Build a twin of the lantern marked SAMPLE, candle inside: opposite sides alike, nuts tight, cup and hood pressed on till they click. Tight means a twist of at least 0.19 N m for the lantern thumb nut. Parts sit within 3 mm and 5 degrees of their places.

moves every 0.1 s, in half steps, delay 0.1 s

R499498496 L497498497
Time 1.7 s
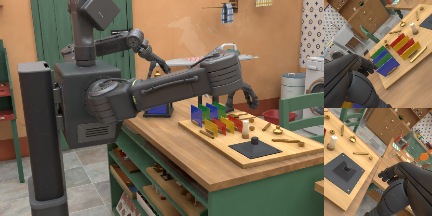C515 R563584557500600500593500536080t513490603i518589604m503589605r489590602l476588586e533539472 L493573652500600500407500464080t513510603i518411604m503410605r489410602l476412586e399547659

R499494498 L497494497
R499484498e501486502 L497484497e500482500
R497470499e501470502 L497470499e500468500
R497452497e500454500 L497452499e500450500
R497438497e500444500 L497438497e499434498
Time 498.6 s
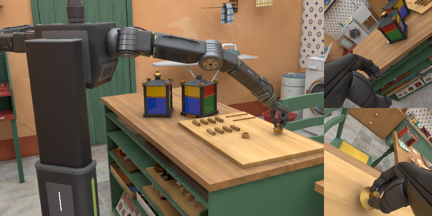C515 R623625632500600500600500510008t513527604i520548605m505549605r492534552l483533547e543543598 L367566724500600500414500450040t513487604i520435605m505434605r491467555l482467550e297528658

R499460496t501512496i499494498m500494497r500500498
Rt501513496m500493497r500500498l500500498
Rt501515495i499493497r500500498
Rr500501498l500501498
Rm500493496
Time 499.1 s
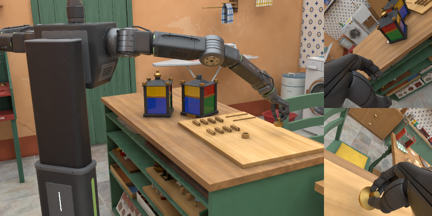C515 R623619632500600500600500510008t513528604i520547605m505549605r492534549l482533544e544539594 L367566724500600500414500450040t513487604i520435605m505434605r491467555l482467550e297528658

R494496502i498494498m500492496
R483484524
R468468550500498500500r499501499l500501499
R451450583500490500500
R437436604500480500500e504464499
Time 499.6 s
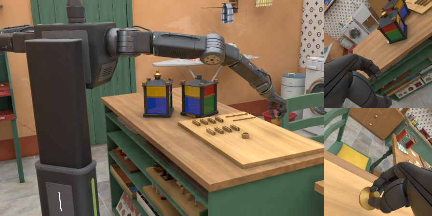C515 R620616636500600500599500510008t513528604i520547605m505549605r492535547l482535543e544537594 L367566723500600500414500450040t513487604i520435605m505434605r491467555l482467550e297528658

R428428616500472500500
R425424621500468500500
R421426622500464500500
R420426622500462500500
R415428622501462502500
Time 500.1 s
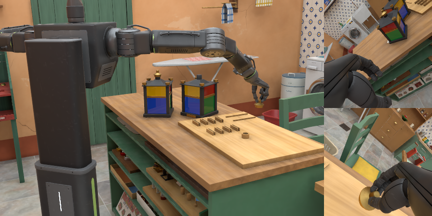C515 R606603660500600499595500530008t513528604i520547605m506549605r491535547l482535542e544531594 L367566724500600500414500450040t513487604i520435605m505434605r491467555l482467550e297528658

R413428622503462501500
R409428622501462502500e496474547 Le503500501
R408428618500462500500e494470554
R405430617500462500500e492470561
R403434615500462500500e488472561
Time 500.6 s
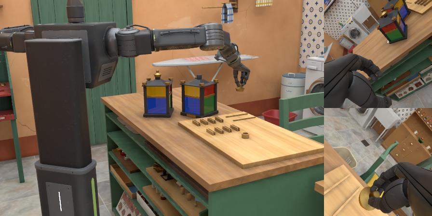C515 R587587687500600499583500556008t513528604i520547605m506549605r491535547l482535542e544525604 L367566724500600500414500450040t513487604i520435605m505434605r491467555l482467550e297528658

R399436612502460499500e487476565
R399440610500460500500e482476569
R396440609501460502500e478476576
R397442611501462502500
R395448611503460501500
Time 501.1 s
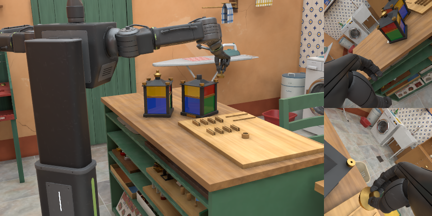C515 R566575710500600499564500577008t513528604i520547605m506549605r491535547l482535542e540520618 L367566724500600500414500450040t513487604i520435605m505434605r491467555l482467550e297528658

R394456610502462499500
R400474599502468499500
R414492584500476500500
R440516555e469506554
R469532527e481510533
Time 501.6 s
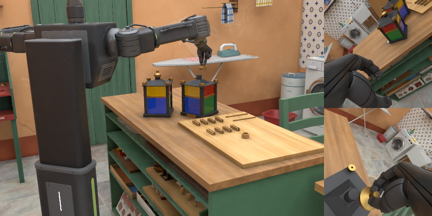C515 R549570729501600499548500588008t513528604i520547605m506549605r491535547l482535542e534519631 L367566724500600500414500450040t513487604i520435605m505434605r491467555l482467550e297528658

R489530506
R499516498502498499500
R501504496
hold
hold
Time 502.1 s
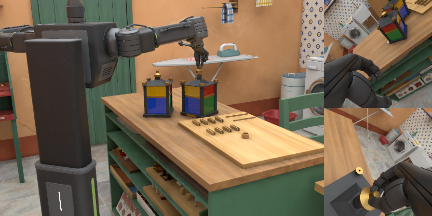C515 R546575731501600500546500589008t513528604i520547605m506549605r491535547l482535542e532521635 L367566724500600500414500450040t513487604i520435605m505434605r491467555l482467550e297528658

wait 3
R501500496i499495498r500501500
hold
R501498497
R501498497
hold
hold
R499502496
R497506497
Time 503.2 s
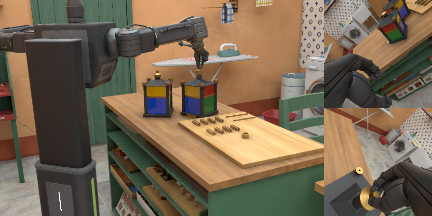C515 R546575731501600500546500589008t513528604i520547605m506549605r491536547l482535542e532521635 L367566724500600500414500450040t513487604i520435605m505434605r491467555l482467550e297528658

R497512497
R497512497
R497514497
R499514498
R499514498
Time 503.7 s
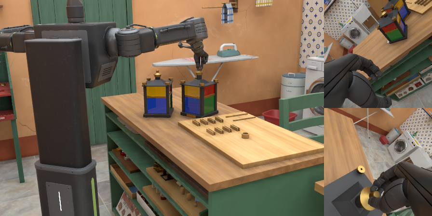C515 R546577731501600500546500589008t513528604i520547605m506549605r491536547l482535542e532522635 L367566724500600500414500450040t513487604i520435605m505434605r491467555l482467550e297528658

R499512498
R499512498
R499512496m499491495
hold
hold
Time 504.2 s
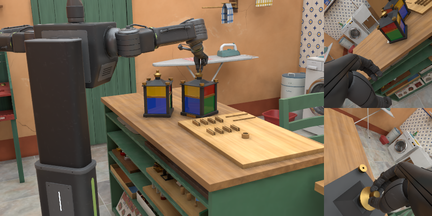C515 R546580731501600500546500589008t512528604i520547605m505549605r491536547l482535542e532523635 L367566724500600500414500450040t513487604i520435605m505434605r491467555l482467550e297528658

R501506497
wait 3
R501500496t502513496i499497499m500492497
R501496496t502511496i500498499m500493497
R501492496t501510497
R499490496t501509497m500494497
R499488496i499498500
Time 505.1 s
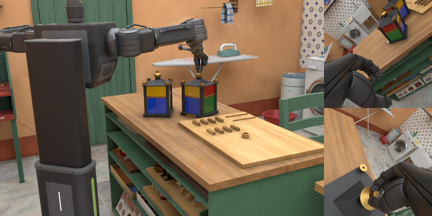C515 R546580731501600500546500589008t513527604i520548605m505549605r491536547l482535542e532523635 L367566724500600500414500450040t513487604i520435605m505434605r491467555l482467550e297528658

Rt500508498
hold
Rl500500501
hold
hold
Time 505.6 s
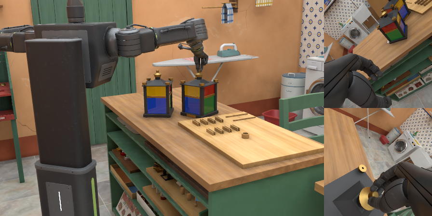C515 R546579731501600500546500589009t513527604i520548606m506549605r491536547l481535543e532523635 L367566724500600500414500450040t513487604i520435605m505434605r491467555l482467550e297528658

R499498496t500504499i500499500m500497499
R499500496t500500499i500501500m500500501l500500499
Rt500499500m500501500
R499494496t500498500i500502500m500502500
R499470496t500498500i500502500m500502499
R503444489t500499500i500500499m500500499
R521430460t500495500i500507500m500505500r500499501l501500501e517466463
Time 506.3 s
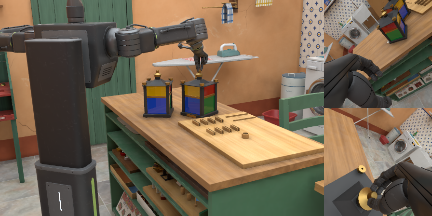C515 R546577731501600500546500589014t513525604i520551606m506552605r491536547l481535542e532522635 L367566724500600500414500450040t513487604i520435605m505434605r491467555l482467550e297528658

R543430425t500490500i500512500m500511500r500500503l501499503
R564438398t500485500i500517500m500516500r500499505l501498505
R576446383t500487500i500514500m500514500r500499503l500499503
R579450378r500498503
R575454381r500498503l500500501
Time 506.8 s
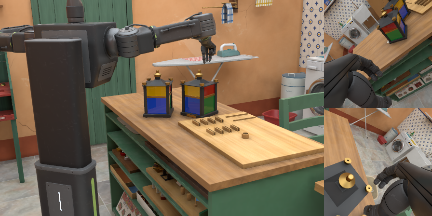C515 R556564715501600500546499589046t513510604i520568606m506568605r491535552l482533546e539517621 L367566723500600500414500450040t513487604i520435605m505434605r491467555l482467550e297528658

R564458393
R553466410r500500502l500500501
R533476439l500500501
R519488467r500501501l500500501
Rl501500501
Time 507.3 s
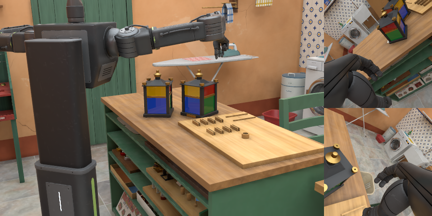C515 R567557697501600500546499589050t513508604i520570606m506570605r492533555l481533548e543518603 L367566723500600500414500450040t513487604i520435605m505434605r491467555l482467550e297528658

Rl501500501
hold
Rl500500501
hold
hold
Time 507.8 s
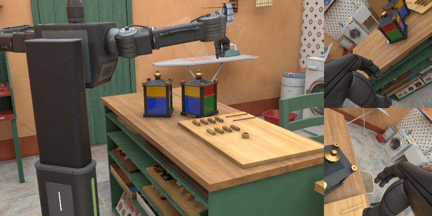C515 R568557696501600500546500589050t513508604i520570606m506570605r492534555l482533549e543518602 L367566724500600500414500450040t513487604i520435605m505434605r491467555l482467550e297528658

hold
hold
hold
hold
hold
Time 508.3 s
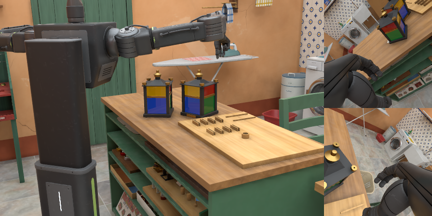C515 R568557697501600500546500589050t513508604i520570606m506570605r492534555l482533549e543518602 L367566724500600500414500450040t513487604i520435605m505434605r491467555l482467550e297528658

done
